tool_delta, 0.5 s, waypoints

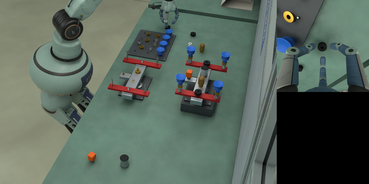R 158 1187 1931, 0 100 0, 27 0 96, 45, tips 0 -31 146, 27 15 147, -26 15 147. Base. Camera 1230, -1 66 75, 100 1 0

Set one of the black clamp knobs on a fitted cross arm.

R498497520500500500501t500500500i500500500m500500500 B500500500
